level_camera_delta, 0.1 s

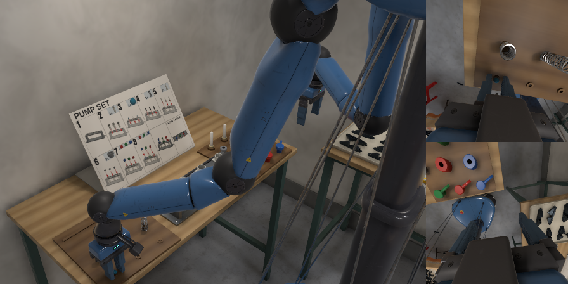R 364 728 1282, 0 100 0, 65 0 76, 94. L -238 885 712, 0 100 0, 66 0 76, 23. Base. Camera 1710, 1 55 83, 100 -2 0

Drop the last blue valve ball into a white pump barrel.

R500500500 L501500499500500500486 B500500500
